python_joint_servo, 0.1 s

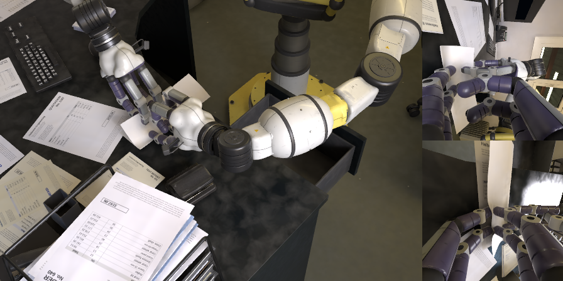R joints 130 52 -126 105 -55 50 151, 754 -274 758, 21 49 -85, 34 78 53, 0, tips 29 -10 234, 29 14 236, -29 14 236, -29 -11 235. L joints 89 5 -81 47 -21 72 -83, 792 -227 854, -39 -90 -18, -6 -17 98, 44, tips 29 -41 152, 29 -110 237, -29 -111 236, -29 -34 156. Torso joints 319. Camera 1645 353 1938, -56 -26 -78, -36 93 -6
right.servo_j([2.272, 0.902, -2.195, 1.824, -0.961, 0.875, 2.632])
right.gripper.move(0.000)
right.move_thumb(0.029, -0.010, 0.234)
right.move_index(0.029, 0.014, 0.236)
right.move_middle(-0.029, 0.014, 0.236)
right.move_ring(-0.029, -0.011, 0.235)
left.servo_j([1.555, 0.086, -1.414, 0.825, -0.374, 1.263, -1.447])
left.gripper.move(0.044)
left.move_thumb(0.029, -0.041, 0.152)
left.move_index(0.029, -0.110, 0.237)
left.move_middle(-0.029, -0.111, 0.236)
left.move_ring(-0.029, -0.034, 0.156)
torso.move(0.319)

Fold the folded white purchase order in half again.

right.servo_j([2.275, 0.907, -2.192, 1.823, -0.956, 0.886, 2.627])
right.gripper.move(0.038)
right.move_thumb(0.029, -0.035, 0.234)
right.move_index(0.029, 0.035, 0.234)
right.move_middle(-0.029, 0.036, 0.234)
right.move_ring(-0.029, -0.035, 0.234)
left.servo_j([1.549, 0.084, -1.413, 0.821, -0.373, 1.265, -1.453])
left.gripper.move(0.051)
left.move_index(0.029, -0.117, 0.235)
left.move_middle(-0.029, -0.117, 0.235)
